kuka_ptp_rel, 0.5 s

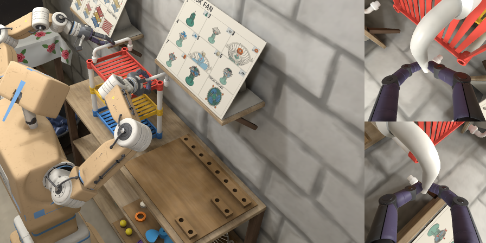R joints 135 16 -89 100 -61 -11 113, 505 8 424, 76 47 -45, -1 71 71, 7, tips 0 -11 145, 0 12 146. L joints 150 66 -109 106 -53 14 78, 505 315 422, 77 -44 -45, -1 70 -71, 7, tips 0 11 145, 0 -13 146. Torso joints 408. Base. Camera -231 -1217 1528, 44 59 -68, 82 -57 4

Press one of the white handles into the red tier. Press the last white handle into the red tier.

R: PTP_REL {A1 -0.06, A2 0.23, A3 0.00, A4 0.13, A5 0.06, A6 0.00, A7 -0.08}
R: GRIP(0.0)
L: PTP_REL {A1 -0.03, A2 -0.20, A3 0.02, A4 0.01, A5 0.03, A6 -0.09, A7 0.15}
L: GRIP(0.0)
SET_base({forward -1.2, left 59.5, turn_left 0.30})
